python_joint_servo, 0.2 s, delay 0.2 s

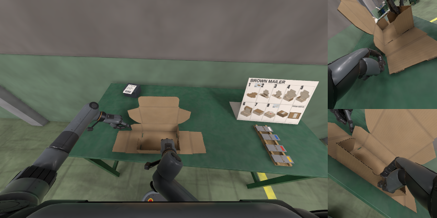R joints -17 13 -59 121 -39 -75 54, 352 -6 58, 7 0 -100, 100 1 7, 0, tips 17 38 123, 24 51 124, 6 52 124, -13 51 121. L joints 16 43 -13 80 88 -76 -77, 528 296 12, 2 -14 -99, -19 97 -14, 0, tips 35 -77 94, 30 -110 121, 6 -40 65, -13 -37 59. Torso joints 765. Base. Head 0 49. Camera 127 0 667, 66 0 -75, 0 -100 0
right.servo_j([-0.298, 0.234, -1.022, 2.107, -0.689, -1.304, 0.939])
right.gripper.move(0.000)
right.move_thumb(0.017, 0.038, 0.123)
right.move_index(0.024, 0.051, 0.124)
right.move_middle(0.006, 0.052, 0.124)
right.move_ring(-0.013, 0.051, 0.121)
left.servo_j([0.275, 0.742, -0.230, 1.404, 1.543, -1.333, -1.343])
left.gripper.move(0.000)
left.move_thumb(0.035, -0.077, 0.094)
left.move_index(0.030, -0.110, 0.121)
left.move_middle(0.006, -0.040, 0.065)
left.move_ring(-0.013, -0.037, 0.059)
torso.move(0.765)
base.move(0.000, 0.000, 0.000)
head.move(-0.002, 0.852)

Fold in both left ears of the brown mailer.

right.servo_j([-0.298, 0.235, -1.021, 2.099, -0.685, -1.302, 0.941])
right.move_thumb(0.022, 0.067, 0.109)
right.move_index(0.022, 0.032, 0.115)
right.move_middle(0.006, 0.048, 0.122)
right.move_ring(-0.013, 0.047, 0.119)
left.servo_j([0.248, 0.731, -0.247, 1.475, 1.509, -1.300, -1.297])
left.move_thumb(0.036, -0.077, 0.095)
left.move_index(0.030, -0.109, 0.121)
left.move_ring(-0.013, -0.037, 0.060)
head.move(-0.005, 0.854)
